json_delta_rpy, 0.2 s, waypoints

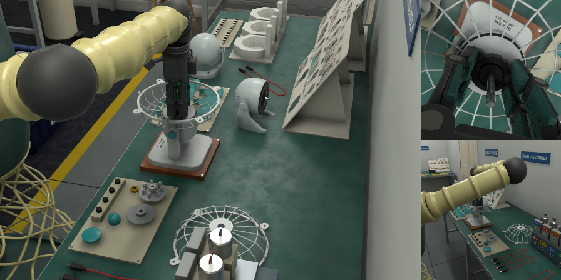R 604 73 161, 0 0 -100, -6 100 0, 43. Base. Camera 858 -1042 844, -13 81 -57, 99 15 -1

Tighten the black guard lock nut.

{"arm": {"position": {"x": 0.2, "y": -0.2, "z": -0.2}, "rotation": {"roll": 0.1, "pitch": 0.4, "yaw": -0.1}, "grip": 0.30}}
